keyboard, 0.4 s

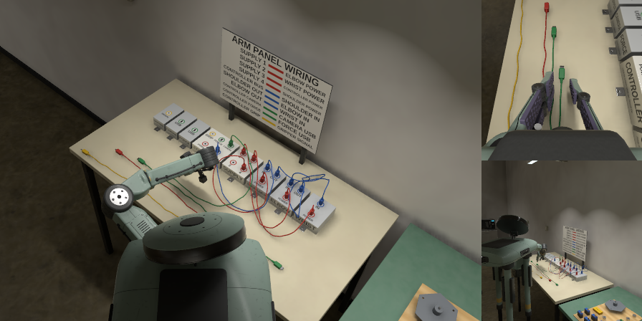R -165 1500 1286, -49 77 41, 64 0 77, 28. Base. Camera 1586, 4 74 67, 100 -6 0

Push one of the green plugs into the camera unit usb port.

> d1 f9 w2
